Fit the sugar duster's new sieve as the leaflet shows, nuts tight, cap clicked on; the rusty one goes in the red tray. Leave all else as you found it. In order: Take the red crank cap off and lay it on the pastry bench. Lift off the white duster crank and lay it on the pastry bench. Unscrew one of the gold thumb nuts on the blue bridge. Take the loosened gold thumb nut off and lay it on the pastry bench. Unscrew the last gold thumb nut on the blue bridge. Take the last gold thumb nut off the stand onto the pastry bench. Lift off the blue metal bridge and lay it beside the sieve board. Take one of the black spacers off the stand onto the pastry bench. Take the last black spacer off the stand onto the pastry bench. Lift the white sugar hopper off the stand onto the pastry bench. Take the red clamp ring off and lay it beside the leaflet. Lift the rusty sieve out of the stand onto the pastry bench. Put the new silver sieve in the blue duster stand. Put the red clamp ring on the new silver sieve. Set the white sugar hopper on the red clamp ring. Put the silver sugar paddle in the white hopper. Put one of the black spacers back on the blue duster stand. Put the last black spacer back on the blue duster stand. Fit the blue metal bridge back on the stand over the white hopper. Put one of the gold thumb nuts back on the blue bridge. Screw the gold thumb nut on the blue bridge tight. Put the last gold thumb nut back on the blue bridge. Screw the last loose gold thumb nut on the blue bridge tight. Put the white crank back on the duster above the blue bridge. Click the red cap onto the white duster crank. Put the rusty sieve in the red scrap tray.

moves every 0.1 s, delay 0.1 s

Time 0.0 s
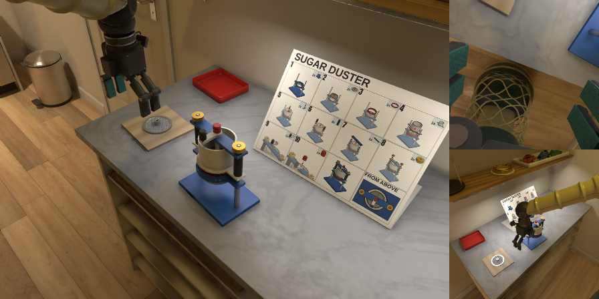C540 R446615427500600500577500436112e422511319

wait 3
Re500497501
hold
Re501494503
Re501493503
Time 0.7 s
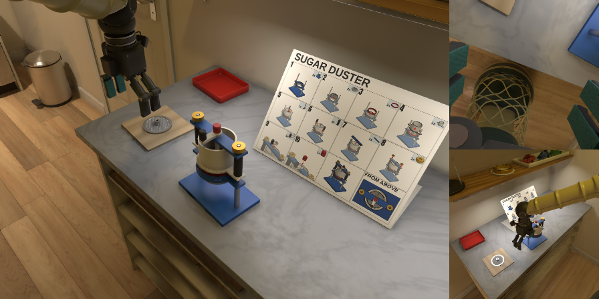C540 R446615427500600500577500436112e422509319

Re502491504
R499501500e502491504
Re501490505
Re501489505
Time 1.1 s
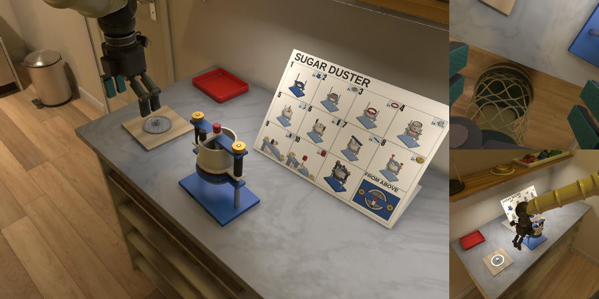C540 R446615427500600500577500436112e423505321

R500500500e502488505
Re502487506
Re502486507
Re502486508
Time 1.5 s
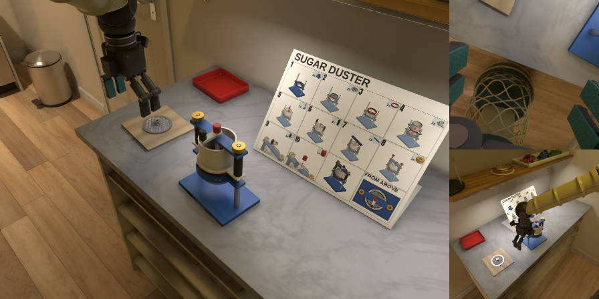C540 R446615427500600500577500436112e424501323

Re502485508
Re503484509
R500500500e503484509
Re503484509
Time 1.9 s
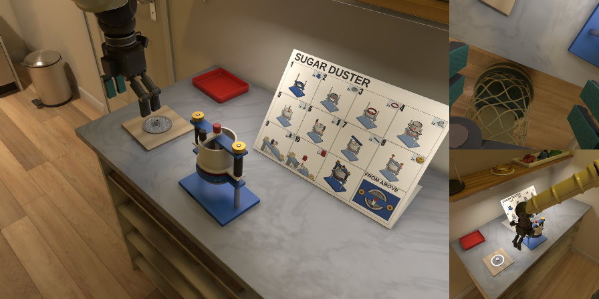C540 R446615427500600500577500436112e425495327

Re503484510
Re502484510
Re502485510
Re502485510
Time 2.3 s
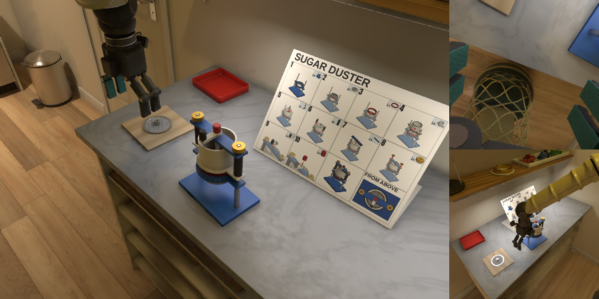C540 R446615427500600500577500436112e426488331

Re502485511
Re503485511
Re503485511
Re503485511
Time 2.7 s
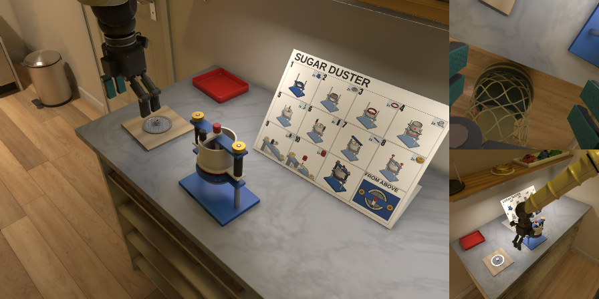C540 R446615427500600500577500436112e428480337

Re503485512
Re503486512
Re502486512
Re502487512
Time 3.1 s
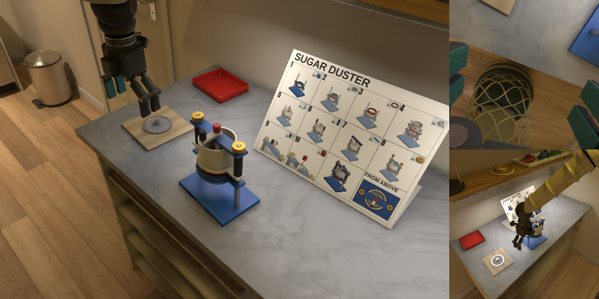C540 R446615427500600500577500436112e429475341

Re503487512
Re503487512
Re502487512
Re502488512
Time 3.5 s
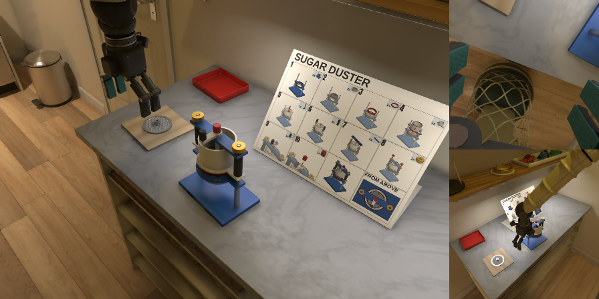C540 R446615427500600500577500436112e430468348

Re502488512
Re503488512
Re503488513
R500499500e502488513
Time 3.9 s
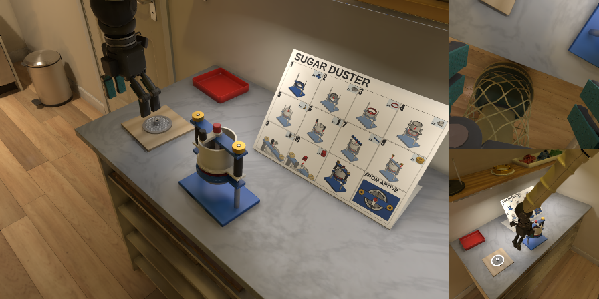C540 R446615427500600500577500436112e431465352

Re502489512
Re502491510
Re502492509
Re501493508
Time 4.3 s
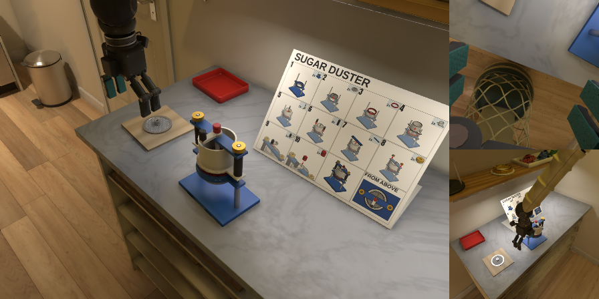C540 R446615427500600500577500436112e433460359

Re501494506
R499499500e501495505
Re501495505
hold
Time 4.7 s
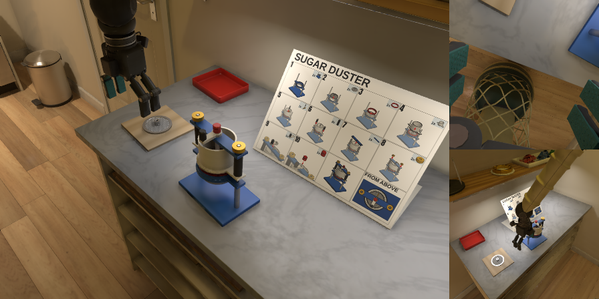C540 R446615427500600500577500436112e433457361

R500499500e500497503
Re500497502
hold
hold
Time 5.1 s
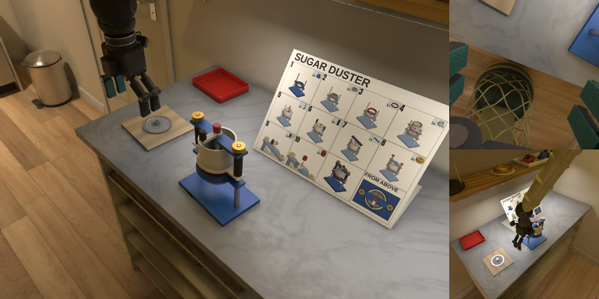C540 R446615427500600500577500436112e434457362

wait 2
R501499498 B500500501
B501500503
R501499497500501500500 B501500506
R502500497 B502500508
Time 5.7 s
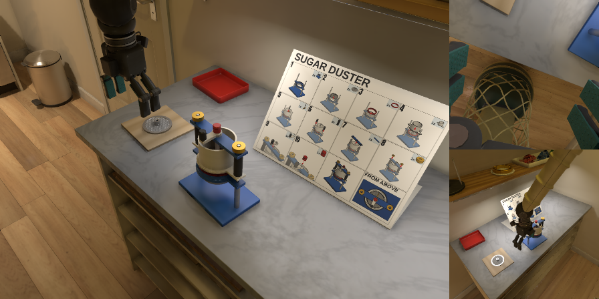C540 R445615427500600500577500436112e434456363

R503500495500501500500 B503500510
R504500492500501500500 B503500512
R506500490500502500500 B503500514
R507499488500503500500 B504500516
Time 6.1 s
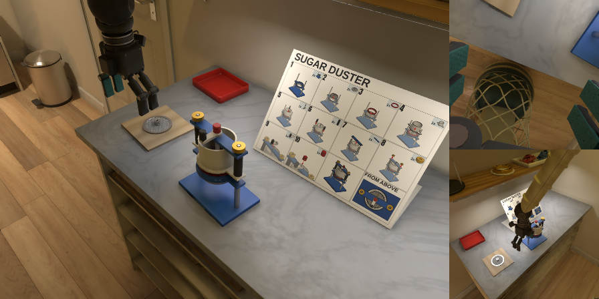C540 R444615429500600500578500437112e433456365

R508499487500503500500 B504500518
R509500487500503500500 B504500520
R511500485500503500500 B505500521
R513500483499503500500 B506500522
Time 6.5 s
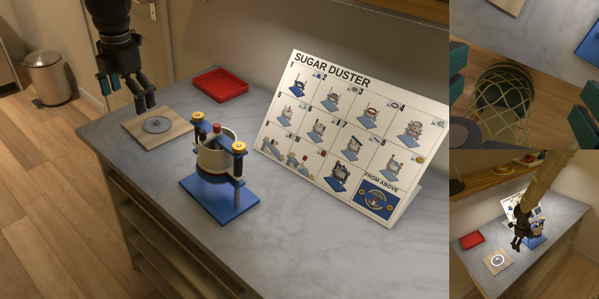C540 R442615430500600500579501438112e433454368

R514500482499504500500 B506500523
R514500481500504500500 B505500523
R515499481500504499500 B505500523
R515499479500505499500 B506500524
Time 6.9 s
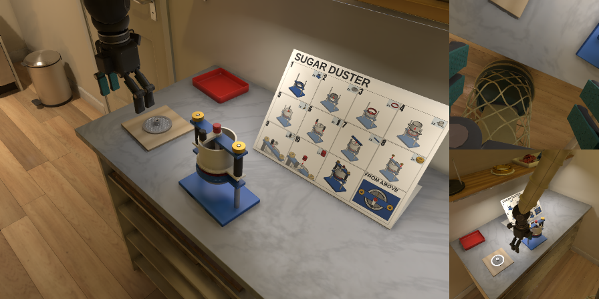C540 R441615431500600500579501439112e433452373

R515500480500505500500 B506500524
R516500481500504500500 B505500523
R517499480499504500500 B505500523
R515499479499505500500 B506500522
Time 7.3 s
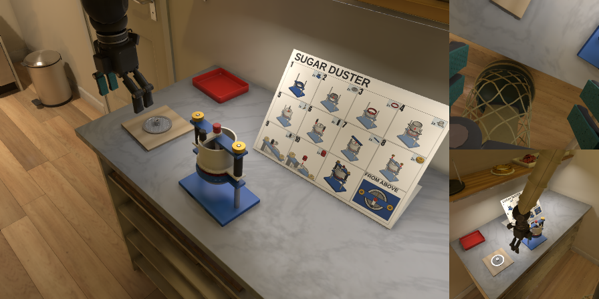C540 R441615431500600501580500439112e433450376

R515500481500505500500 B505500521
R515501483500504500500 B504500519
R515500483500504499500 B504500518
R514499483500504499500 B504500516
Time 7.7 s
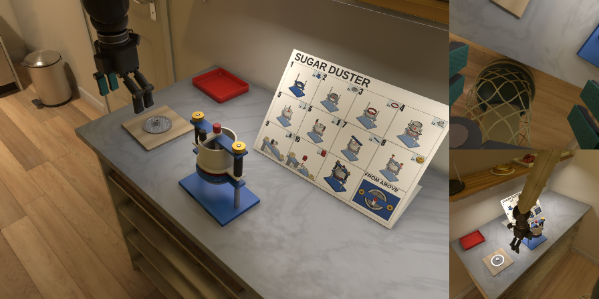C540 R441615430500600500579501439112e434448380

R512499485500503500500 B504500514
R511499488500503500500 B503500512
R510500489499503500500 B502500510
R509500490 B502500508
